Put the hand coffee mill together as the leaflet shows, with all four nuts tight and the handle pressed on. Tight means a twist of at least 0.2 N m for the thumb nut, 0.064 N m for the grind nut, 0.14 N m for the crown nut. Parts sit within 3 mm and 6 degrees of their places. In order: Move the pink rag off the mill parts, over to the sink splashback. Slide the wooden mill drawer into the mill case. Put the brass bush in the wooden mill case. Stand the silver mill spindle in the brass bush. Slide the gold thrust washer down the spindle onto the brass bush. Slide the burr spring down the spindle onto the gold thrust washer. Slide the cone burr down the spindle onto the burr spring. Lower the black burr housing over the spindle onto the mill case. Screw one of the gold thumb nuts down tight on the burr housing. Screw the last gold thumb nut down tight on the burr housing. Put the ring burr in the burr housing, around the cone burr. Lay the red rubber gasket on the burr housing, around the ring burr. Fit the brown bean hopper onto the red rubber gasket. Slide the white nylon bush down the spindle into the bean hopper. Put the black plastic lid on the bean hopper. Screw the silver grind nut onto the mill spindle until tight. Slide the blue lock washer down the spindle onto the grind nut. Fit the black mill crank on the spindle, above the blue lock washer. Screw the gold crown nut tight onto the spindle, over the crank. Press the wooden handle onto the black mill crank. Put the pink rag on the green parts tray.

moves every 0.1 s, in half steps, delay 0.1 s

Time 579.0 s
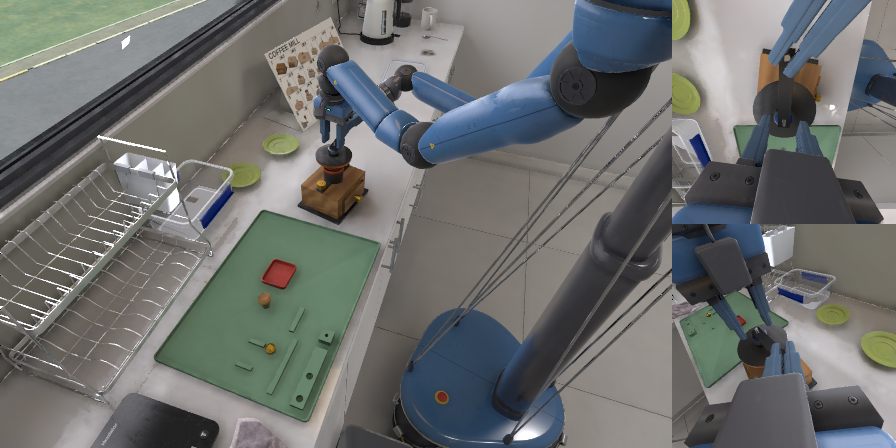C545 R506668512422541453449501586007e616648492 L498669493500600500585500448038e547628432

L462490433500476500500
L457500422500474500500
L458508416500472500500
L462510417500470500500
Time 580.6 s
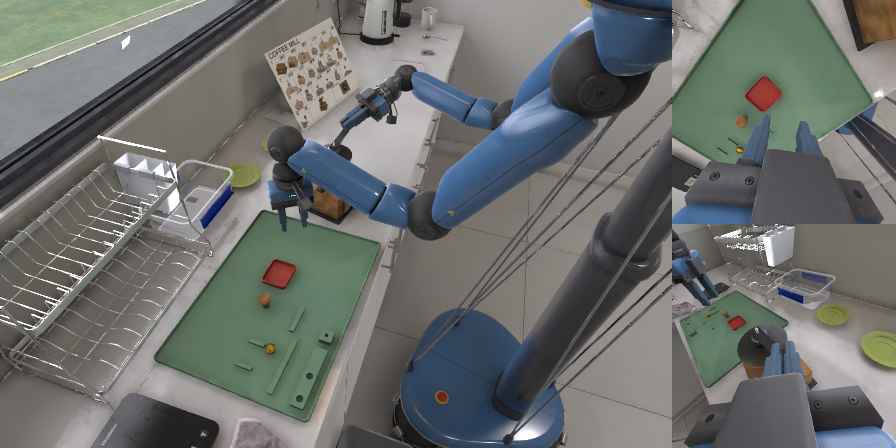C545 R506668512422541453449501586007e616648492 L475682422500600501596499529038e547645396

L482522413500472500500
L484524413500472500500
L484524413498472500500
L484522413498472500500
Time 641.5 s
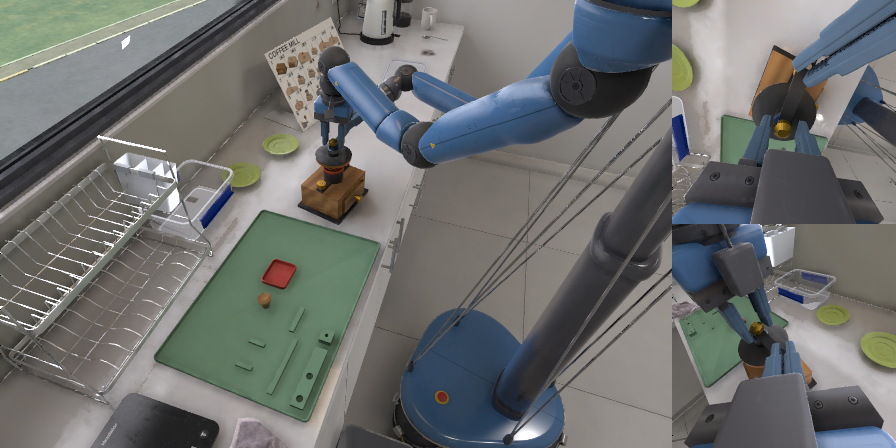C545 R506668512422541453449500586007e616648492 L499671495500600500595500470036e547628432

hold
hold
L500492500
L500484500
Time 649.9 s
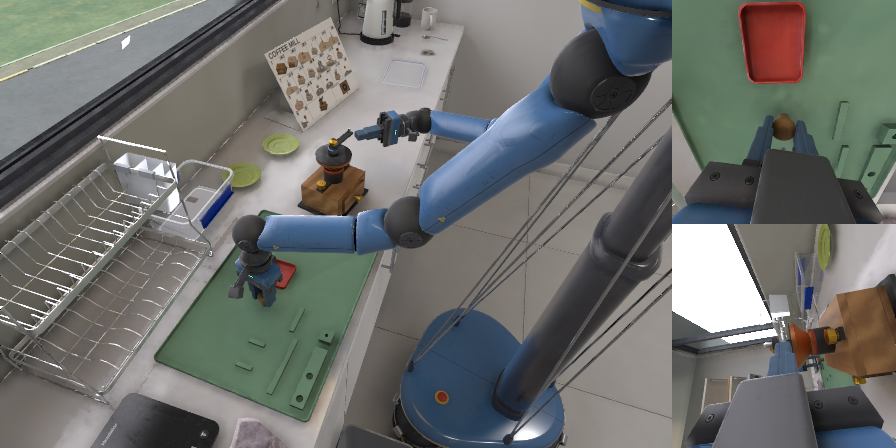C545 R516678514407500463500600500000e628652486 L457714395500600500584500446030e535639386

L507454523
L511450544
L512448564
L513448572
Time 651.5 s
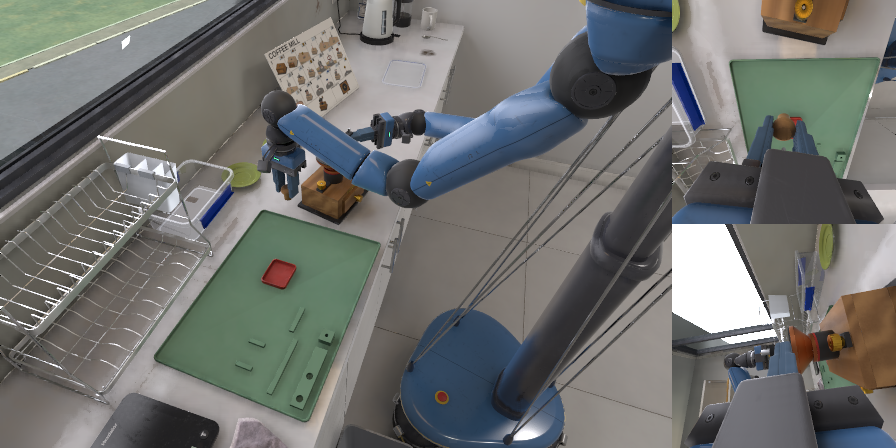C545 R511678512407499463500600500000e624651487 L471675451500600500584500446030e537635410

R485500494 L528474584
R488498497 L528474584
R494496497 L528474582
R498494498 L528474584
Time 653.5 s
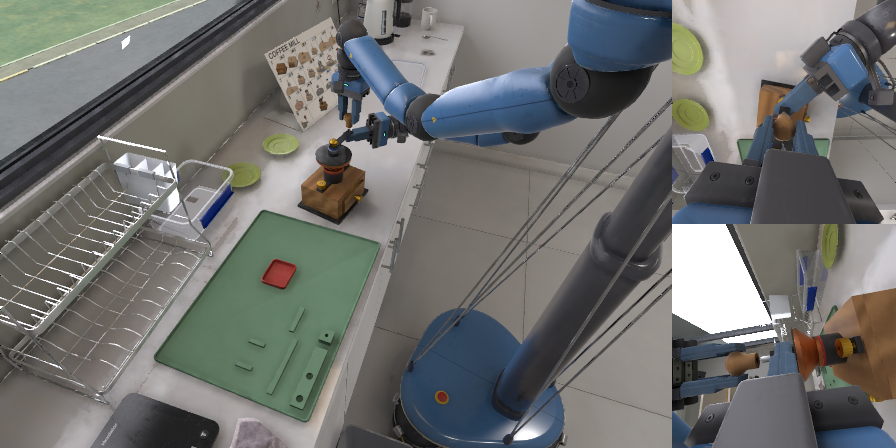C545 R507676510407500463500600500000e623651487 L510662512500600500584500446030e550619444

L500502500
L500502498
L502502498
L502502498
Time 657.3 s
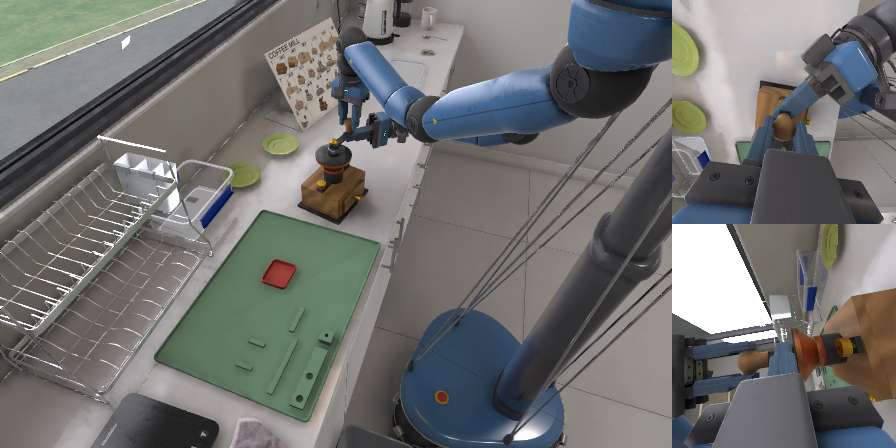C545 R508676511407500463500600500000e623651487 L510667512500600500584500446030e550620443

hold
L500502500
hold
hold
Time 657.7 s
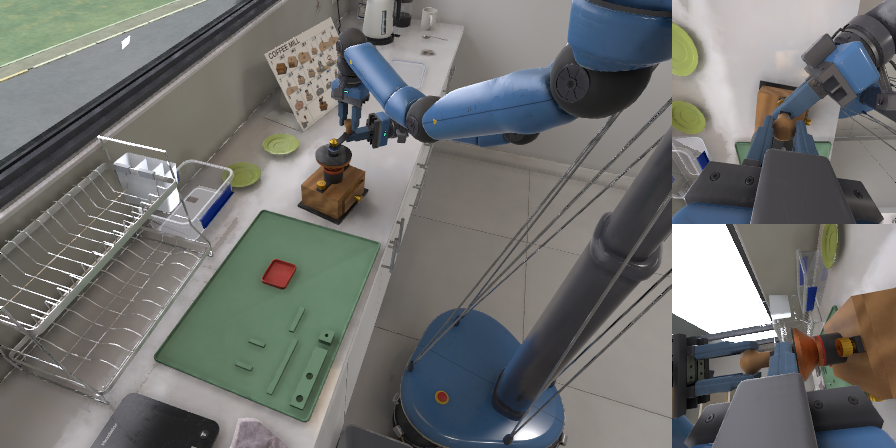C545 R508676510407500463500600500000e623651487 L510667512501600500584500446030e550620443

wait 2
R500496500 L500502500
hold
R500494500 L500504500
L502506500
R500494498 L502508498
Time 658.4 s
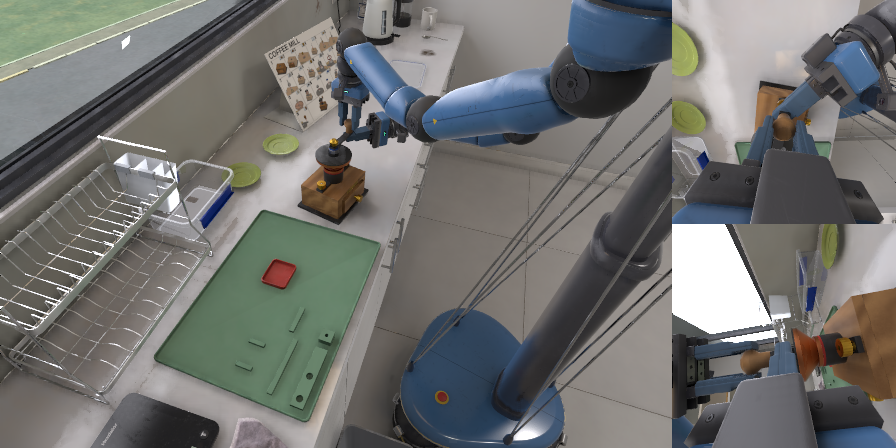C545 R508676511407500463500600500000e623651487 L510667512501600500584500446030e550619443

R500492498 L502510498
hold
R500490500 L500512498
R502490500
L500514498
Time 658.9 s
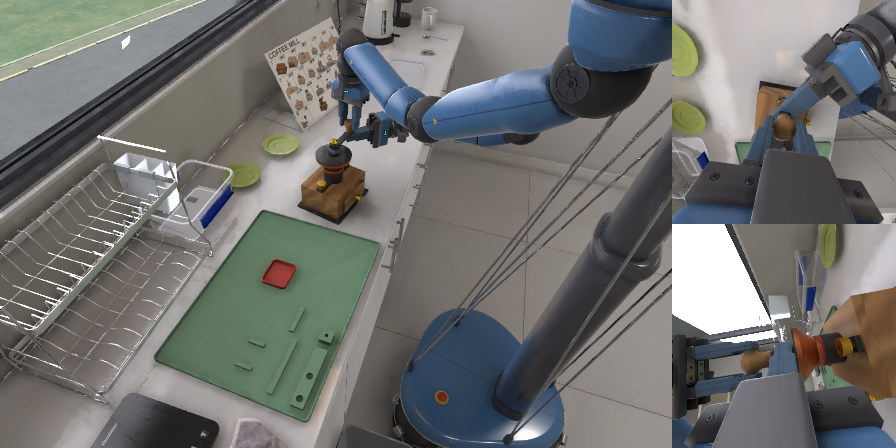C545 R508676511407501463501600500000e623651487 L511667512501600500584500446030e550620443

hold
hold
R500488500 L500516498
hold
R500486500 L500518496
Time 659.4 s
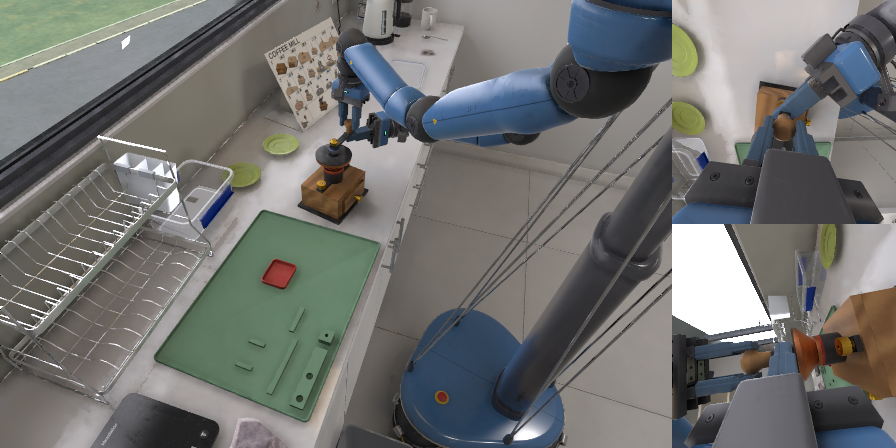C545 R508676511407501463501600500000e623651487 L511667512501600500584500446030e550620443

R500484500 L500520496
R500482500 L500522496
L500524496
R500480500
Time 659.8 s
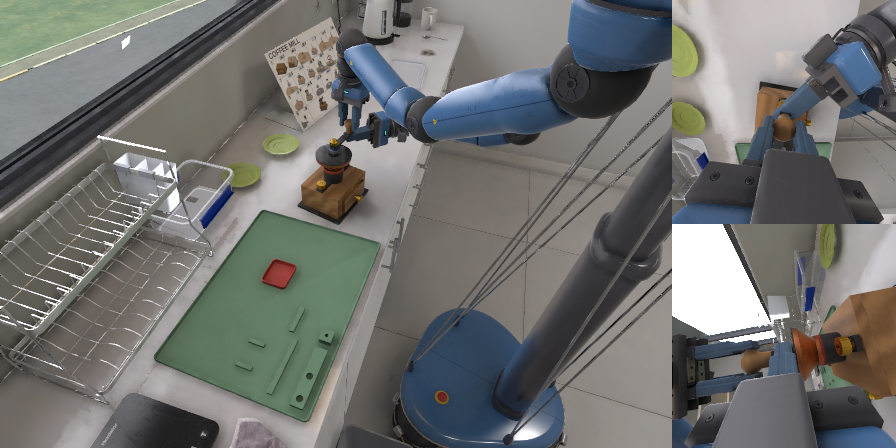C545 R508676511407501463502600500000e623651487 L511668512501600501584500446031e550620443

L500522496
L502522498
hold
hold
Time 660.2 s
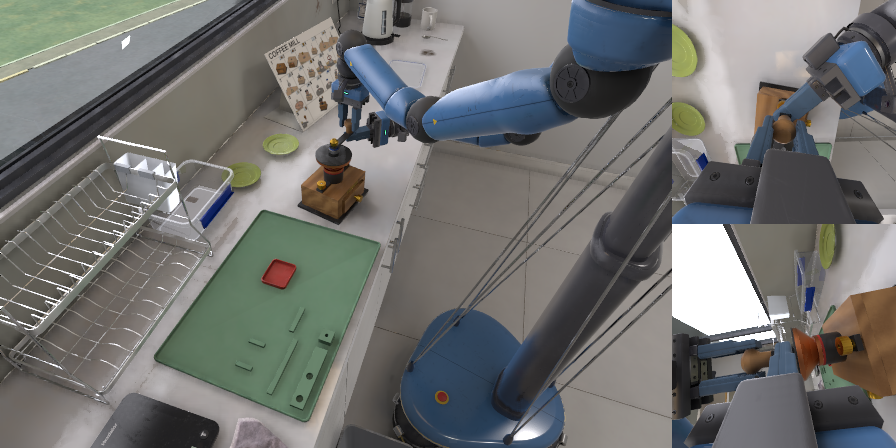C545 R508676511407502463502600500000e624651487 L510668512501600500584500446031e550620443

hold
L502518496
R498484498 L502516496
R498486500 L502514496
R500488500 L502510496
R500492500 L502508498
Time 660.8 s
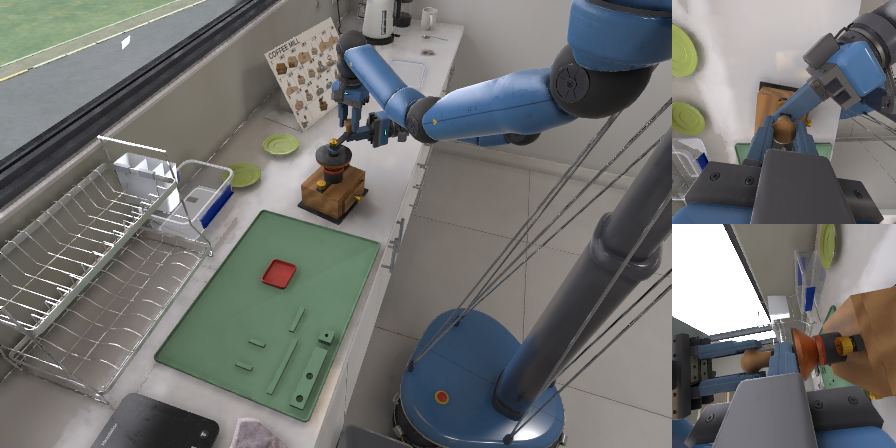C545 R508676511407501463501600500000e623651487 L510668512500600501584500446030e550620443

R500496500 L502506498
R500498500 L502504498
R500500500 L502502496
R502502500 L502498496
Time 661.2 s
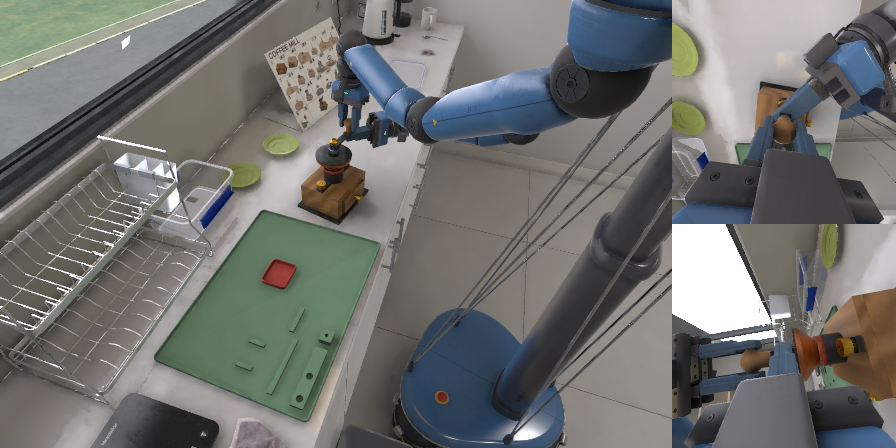C545 R508676511407500462500600500000e623651487 L510668512500600501584500446030e550620443

R502504500 L502496496
R502506500
R502508498 L500494500
hold
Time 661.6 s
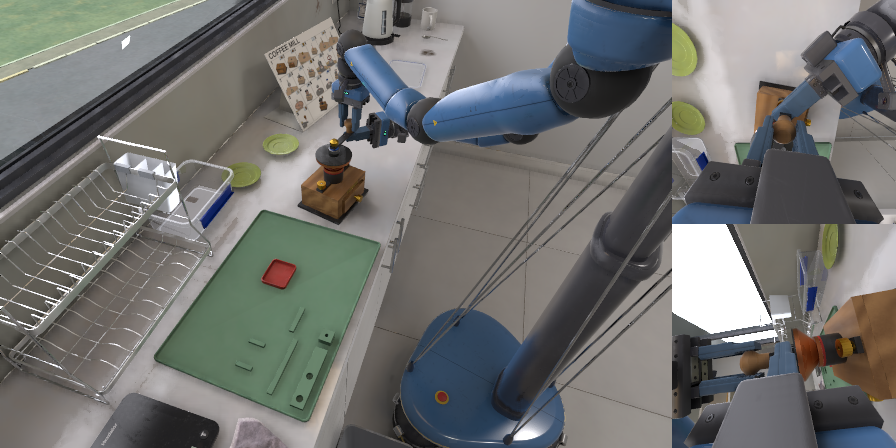C545 R508677511407499462499600500000e623651488 L511668512500600501584500446030e550620443

R502504498 L500494500
L502494500
hold
hold
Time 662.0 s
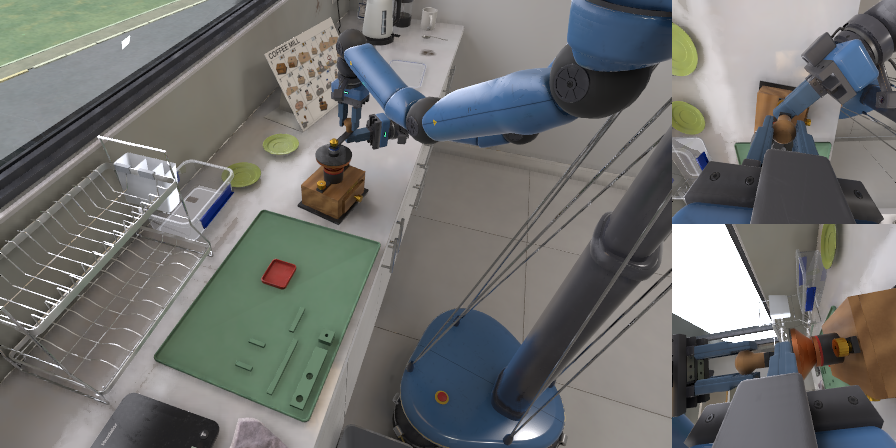C545 R508677511407499463499600500000e623651488 L510668512501600500584500446030e550620443

hold
hold
R502498500
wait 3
R508498501
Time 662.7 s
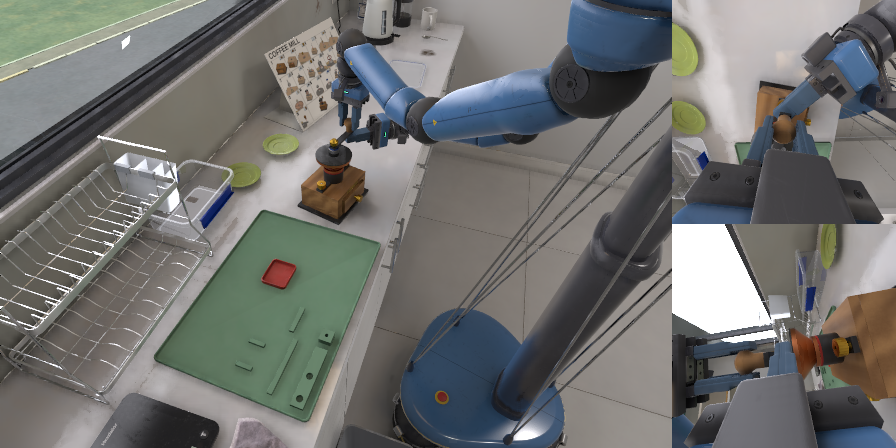C545 R508677511407500463500600500000e623651488 L510668512501600500584500446030e550620443

R514498504 L502498500
R519500506 L502500500
R523500509
R527498509 L500502502
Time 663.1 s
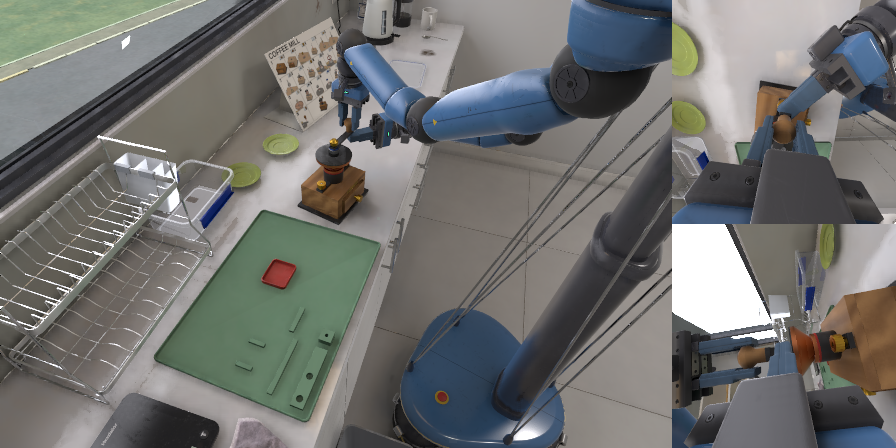C545 R511678512407500463500600500000e624651487 L510668512500600500584500446030e550620443

R525498509 L500504502
R525500511
R525500511 L500504500
R521500509
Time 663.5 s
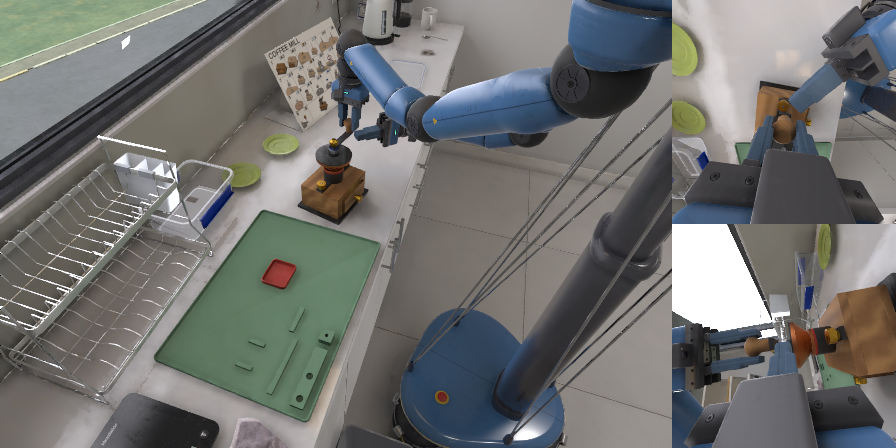C545 R517678514407500463500600500000e628652486 L510668512500600500584500446030e550619443

R513500506 L500504500
R508500503
hold
hold
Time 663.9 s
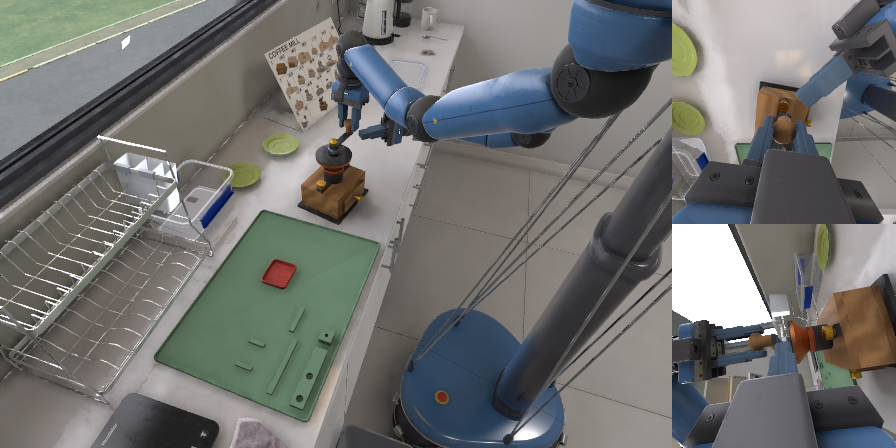C545 R519678515407500463500600500000e629653486 L510669512500600500584500446030e550619443

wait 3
R498498500 L502500498
hold
hold
R500500498
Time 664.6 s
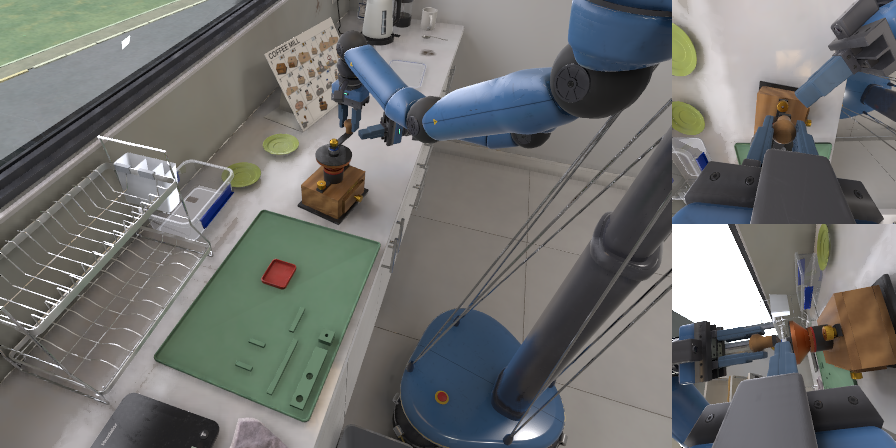C545 R519677515407499463500600500000e629653486 L510669512500600500584500446030e550620443

hold
L500500500502500500516
hold
hold
hold
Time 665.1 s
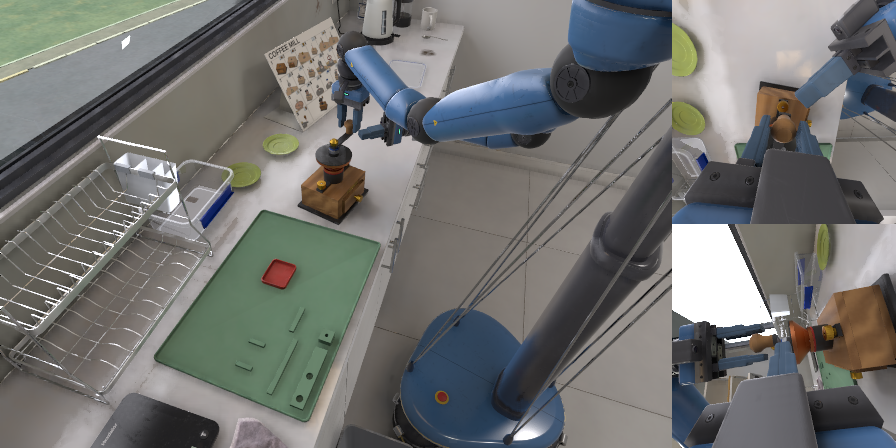C545 R519677515407499463500600500000e629653486 L510669512500600501584500446046e550620443

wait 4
L500498500
hold
hold
hold
R508500503 L500492500
R517500506500500500514 L500486500
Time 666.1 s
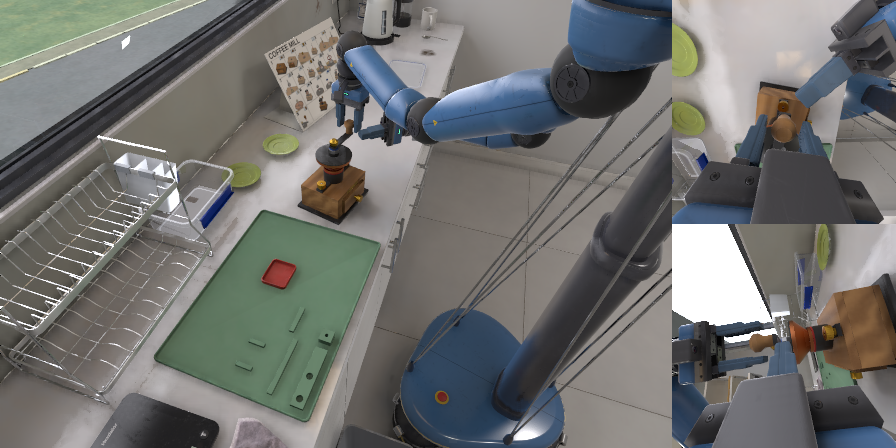C545 R519677515407499462500600500000e629653486 L510669512500600501584500446046e550620443

R529498512500500500507 L500478500
R537498515500500500516 L498472500500498500505
R540496517 L483472490498496500500
R540494515500498500523 L464478478498494500507
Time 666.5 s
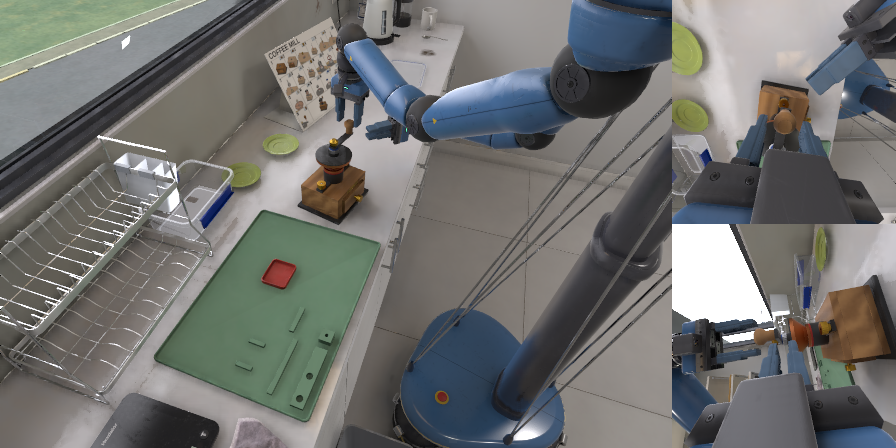C545 R527677519407500463500600500014e633653484 L509663511500600500585500447046e549619443

R537490513 L444488465500492500500
R535488514500500500532 L427496455500490500504
R535488514 L419502450500488500500
R537488513500500500532 L422502446500486500500
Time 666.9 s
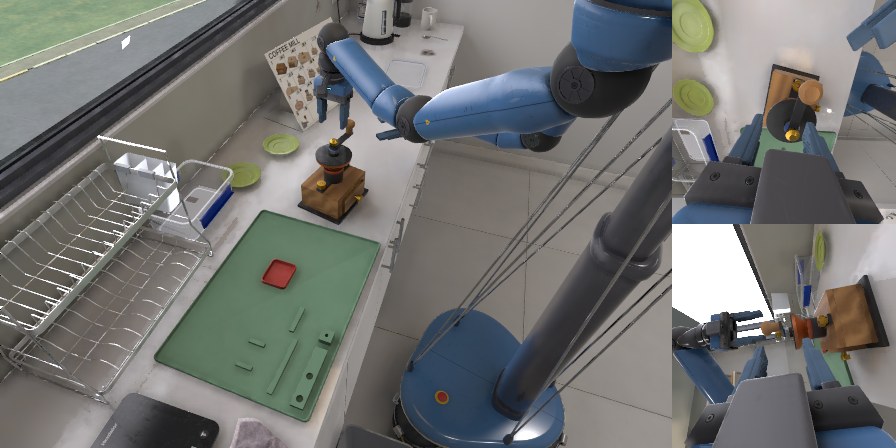C545 R535675522407500462500600500060e636654482 L494662502500600500589500454057e542618439

R539488515 L431504439500486500500
R539488515500500500520 L440508430500486500504
R531492512 L454512418500484500500
R521494509 L466516411500484500500
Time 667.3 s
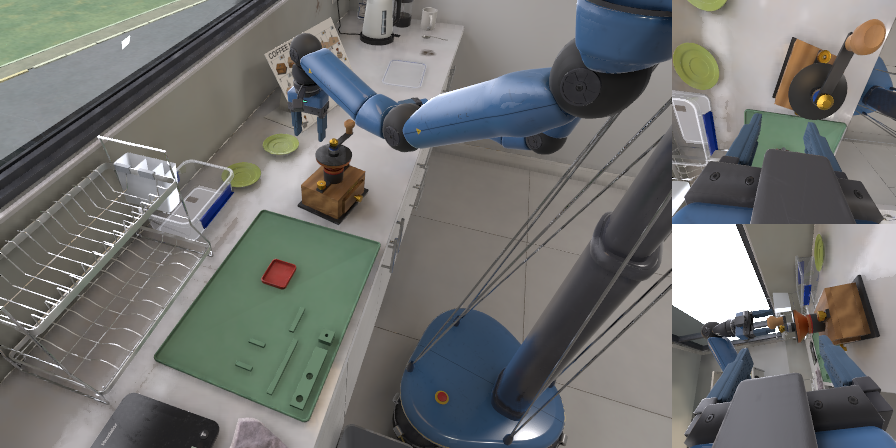C545 R542673525407500462500600500094e638654481 L482663489501600501593500463061e536619434

R510496503 L473520410500484500500
L475520410500484502500
R500498500 L477522411500484502500
L477524409498484500500
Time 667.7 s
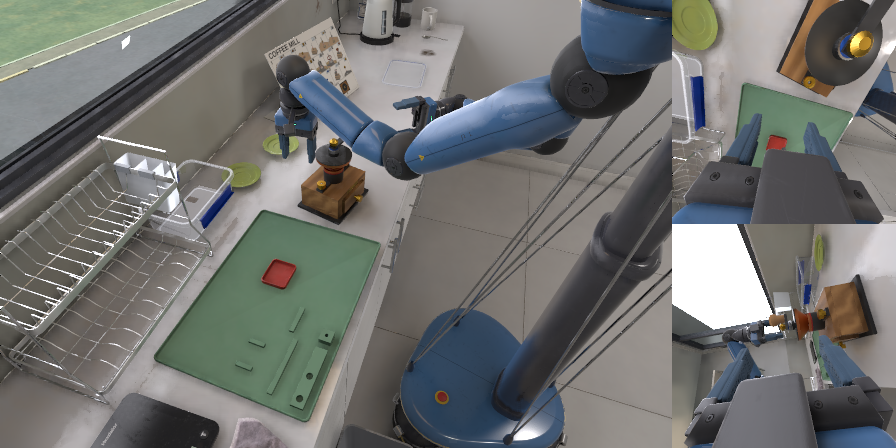C545 R544672525407500462500600500094e639654481 L476667470500600501597501474061e536628422

L477522409498484500500
L477520409500484500500
L477520411500484500500
L474520412498484500500
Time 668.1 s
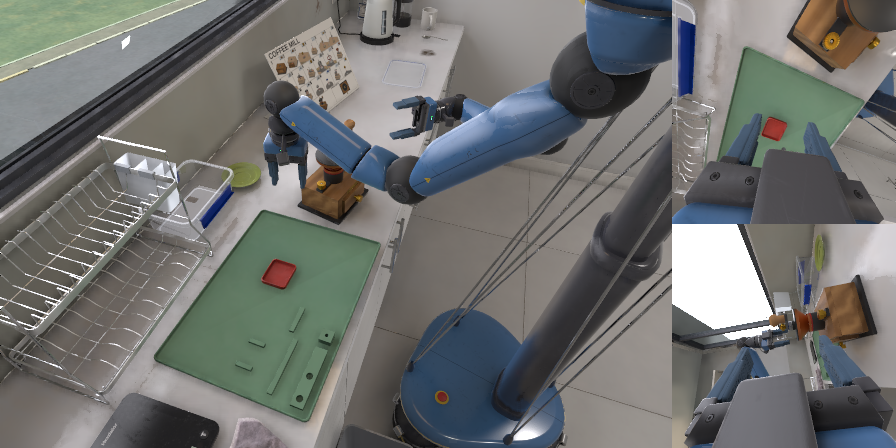C545 R544672526407500462500600500094e639654481 L471672449500600501599500486061e537634411

L474520412498484500500
L474520412500484500500
L477520411500484500500
L479518409500484500500
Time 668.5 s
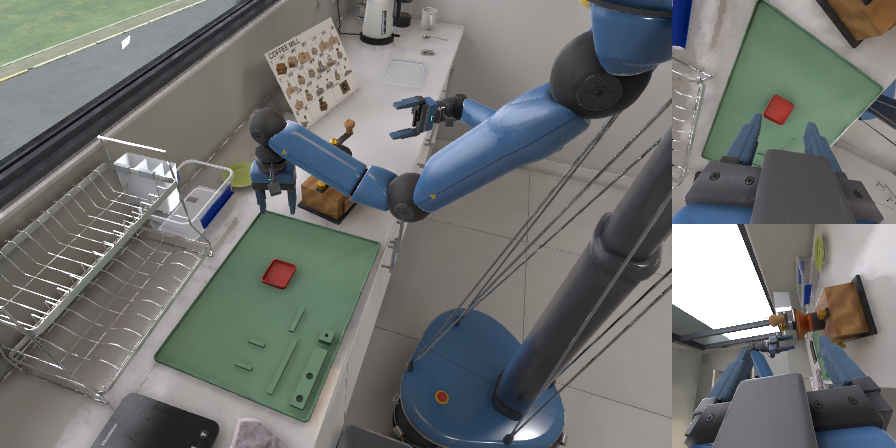C545 R544672526407500462500600500094e639654481 L465677430500600501600500499061e537638402

L481516407500484500500
L483518407498484500500
L487518408498484500500
L491516406500482500500
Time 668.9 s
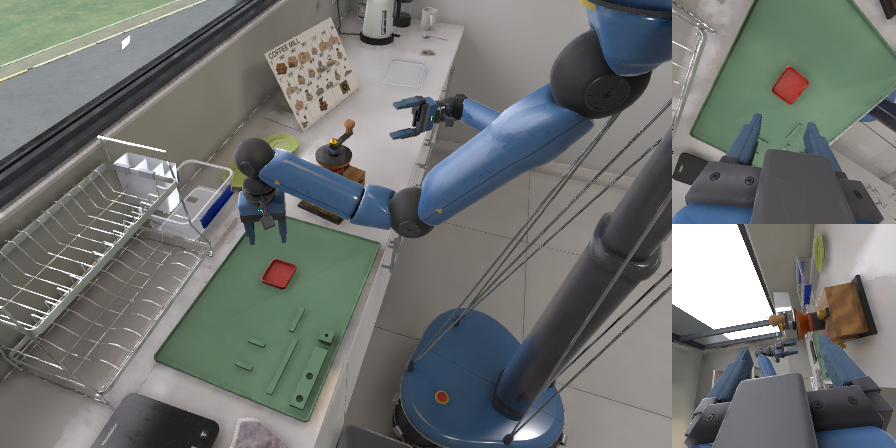C545 R544672525407500462500600500094e639654481 L461681410500600501599499511061e537640393

L495514407500482500500
L499514407498484500500
L501512407498484502500
L505508406500484502500
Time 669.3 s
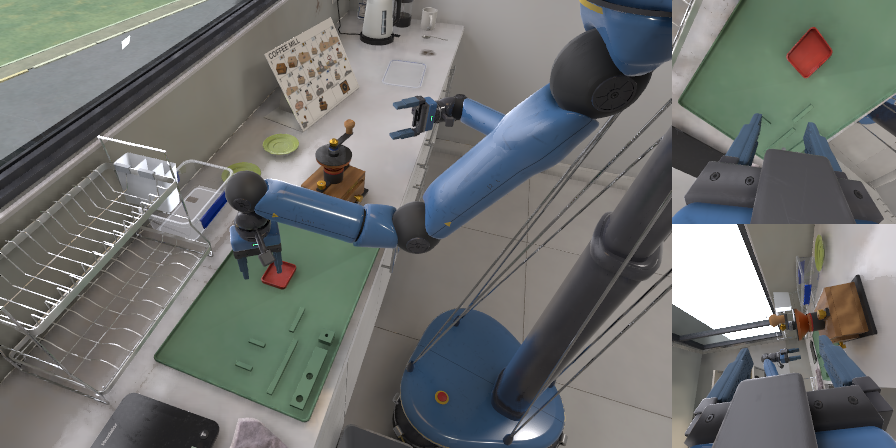C545 R544672525407500462500600500094e639654481 L460684389500600501597499524061e538641385

L509510406500484500500
L513512407500484500500
L515512407498484500500
L518510405498484500500
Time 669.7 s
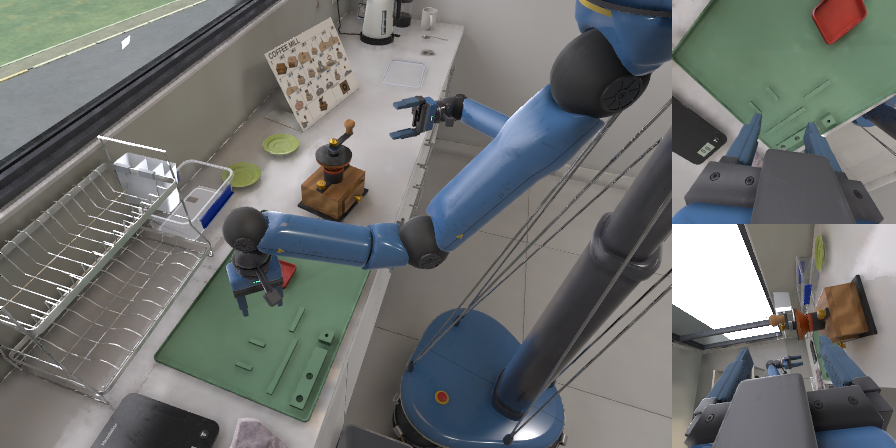C545 R544672525407500462500600500094e639654481 L463687366500600501593500537061e541643375

L518510405500484500500
L517510407500482500500
L515510407498482500500
L515512407498484500500
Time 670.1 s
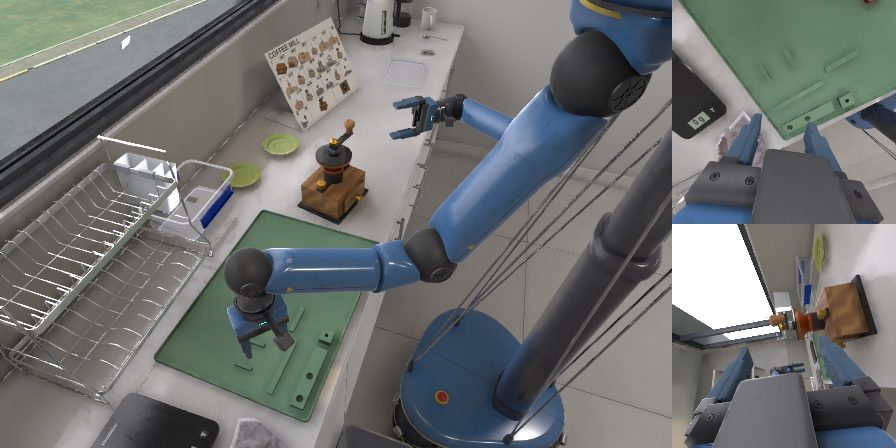C545 R544672525407500462500600500094e639654481 L466689348500600501588500548061e542643369

L515512409500484500500
L515510409500484500500
L517508407498484500500
L519508408498484500500
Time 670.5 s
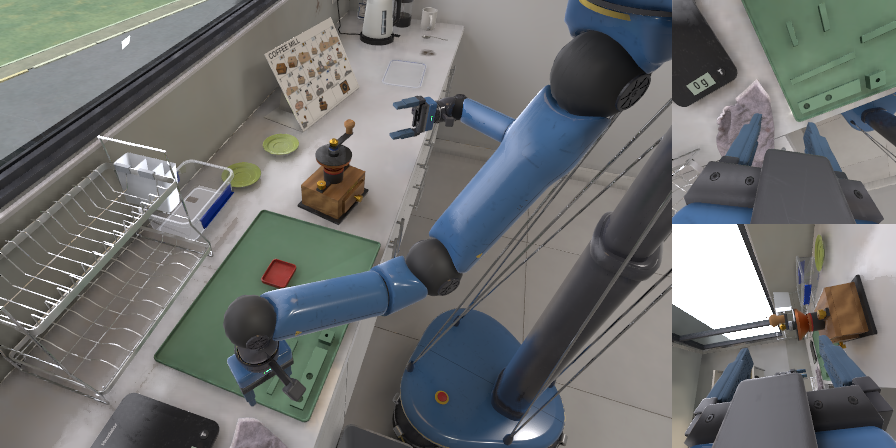C545 R544672525407500462500600500094e639654481 L470692328500600501582499558061e542641361

L517506407500484500500
L517506409500484500500
L515506407498484500500
L515508407498484500500
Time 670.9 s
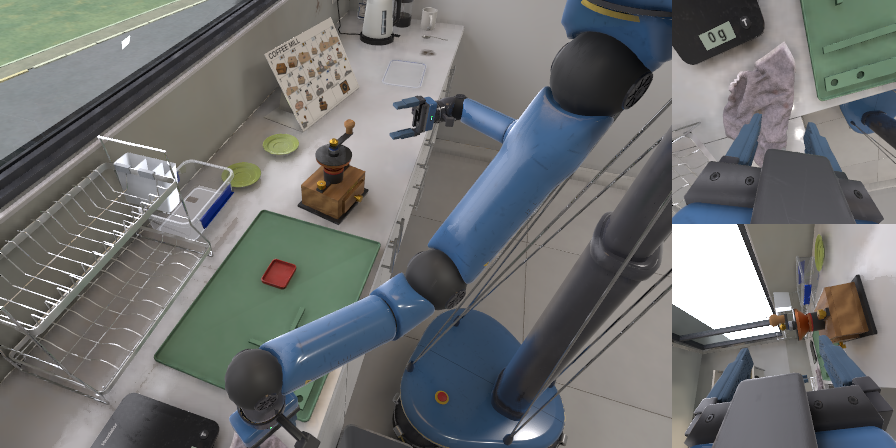C545 R544672525407500462500600500094e639654481 L474693307500600501574499568061e541637352

L513508425500486500500
L510506447500490500500
L505502472
hold
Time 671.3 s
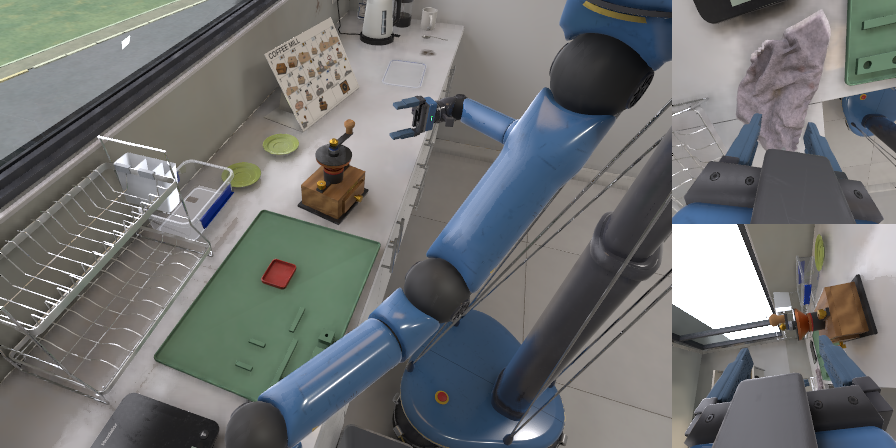C545 R544672525407500462500600500094e639654481 L476695292500600501567499574061e538631342

hold
hold
hold
hold
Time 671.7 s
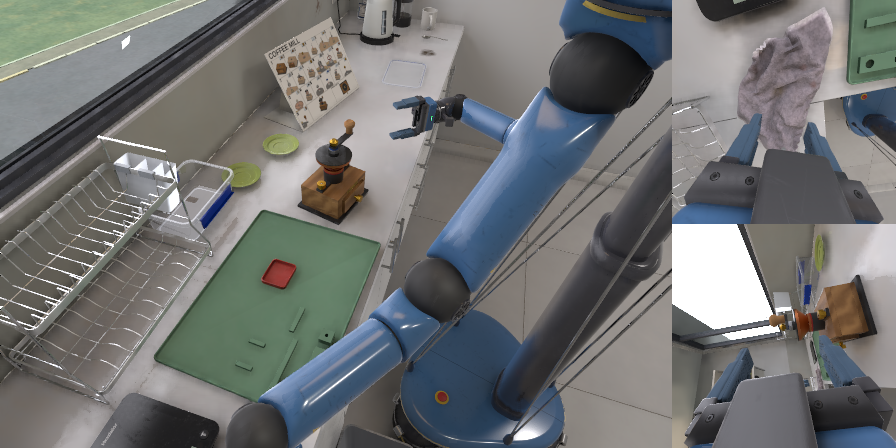C545 R544672526407500462500600500094e639654481 L476695292500600501567499574061e538631342

hold
L500500500
hold
hold
L502514496
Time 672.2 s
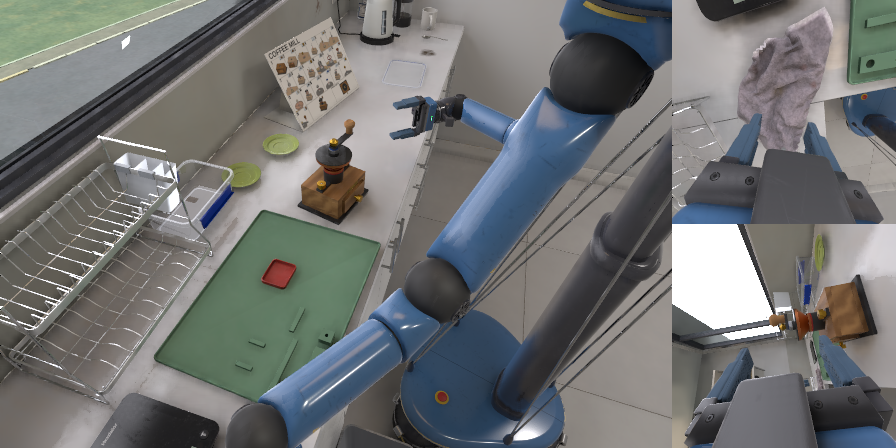C545 R544672525407500462500600500094e639654481 L476695292500600501567499574061e538631342

L505530493
L507548491
L505560489
L506566487
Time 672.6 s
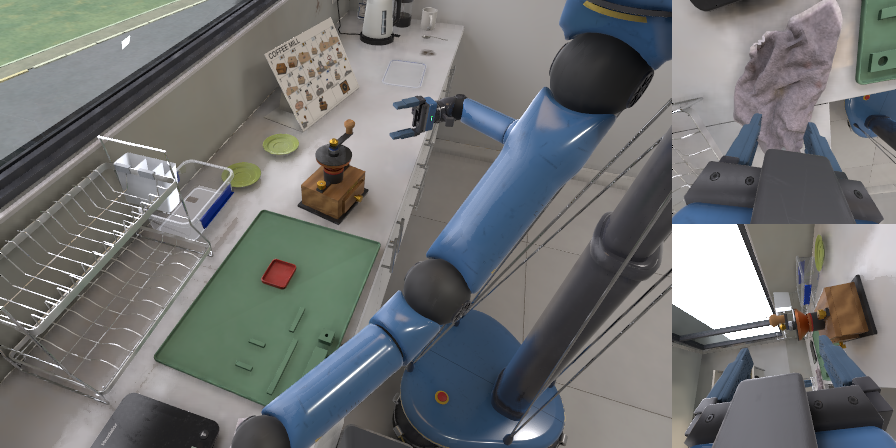C545 R544672525407500462500600500094e639654481 L477703291500600501567499574061e538630341

L505562489
L503546492
L498532496
L498522498
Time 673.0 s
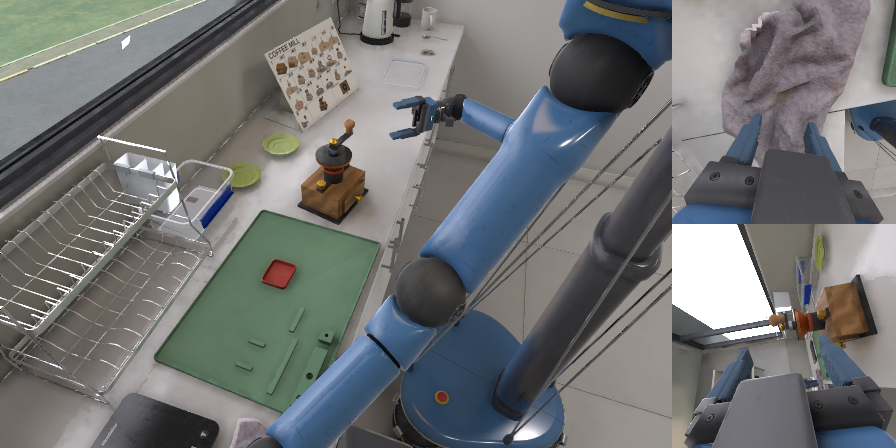C545 R544672525407500462500600500094e639654481 L478715289500600501567499574061e533623335

L502514502e472450479
hold
hold
L500500500
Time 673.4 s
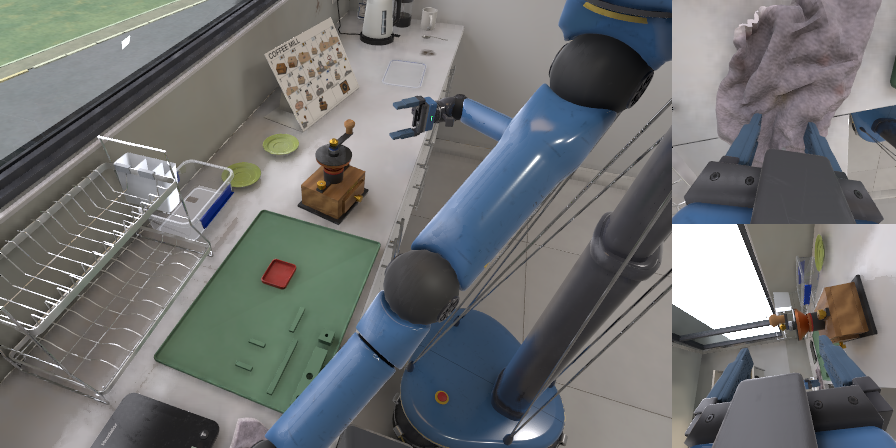C545 R544672525407500462500600500094e639655481 L478718289500600501567499574061e528613331

Le498494498
Le497490496
Le498494498
Le502500500
